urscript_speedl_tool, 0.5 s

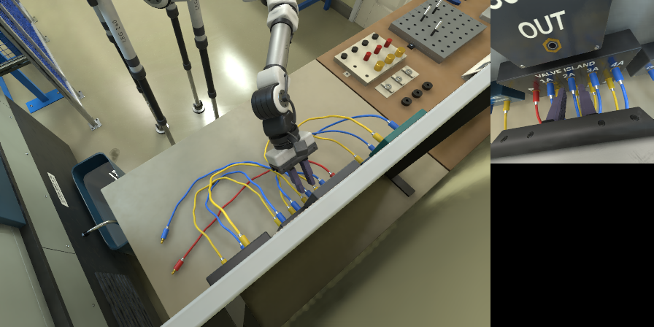R 145 608 231, 42 70 -57, -80 0 -60, 23. Base. Camera 769, -1 90 43, 100 1 0

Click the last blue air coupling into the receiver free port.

speedl(in_tool([-0.102, 0.137, -0.121, -0.18, 0.00, 0.18]), a=5)
rq_move(187)
set_base([0.000, 0.000, 0.000])
